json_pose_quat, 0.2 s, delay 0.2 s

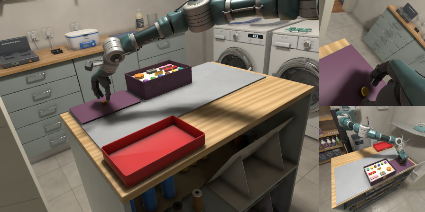R 733 -429 57, 0 -1 -100, 73 -69 0, 34, tips 15 22 124, 24 72 125, 6 71 125, -10 40 66, -22 39 60. Base. Camera 514 498 449, 0 -89 -45, -99 6 -10
{"arm": {"position": [0.733, -0.429, 0.057], "rotation": [0.004, 0.918, 0.396, -0.004], "gripper": 0.034, "thumb": [0.015, 0.022, 0.124], "index": [0.024, 0.072, 0.125], "middle": [0.006, 0.071, 0.125], "ring": [-0.010, 0.040, 0.066], "little": [-0.022, 0.039, 0.060]}, "base": [0.000, 0.000, 0.000]}

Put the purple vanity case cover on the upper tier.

{"arm": {"position": [0.733, -0.429, 0.043], "gripper": 0.035, "middle": [0.006, 0.072, 0.125], "little": [-0.021, 0.039, 0.060]}}
